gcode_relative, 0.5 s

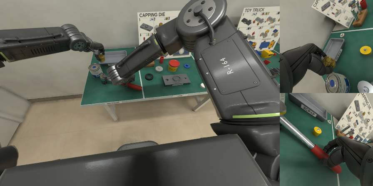R 497 18 36, 0 0 -100, 92 -40 0, 19, tips 13 22 104, 20 53 105, 6 53 105, -9 36 47, -18 35 43. L 636 155 137, 14 8 -99, -90 43 -10, 18, tips 12 -18 104, 13 -59 106, 6 -38 53, -8 -36 47, -18 -34 44. Base. Camera 123 -8 492, 54 -7 -84, -13 -99 0

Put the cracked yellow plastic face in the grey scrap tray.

T1 G91 G1 X0.0 Y0.0 Z0.0 A0.0 B0.0 C0.0 S3.6
T2 G91 G1 X72.9 Y-2.1 Z-22.1 A-2.9 B-4.1 C-0.6 S2.8
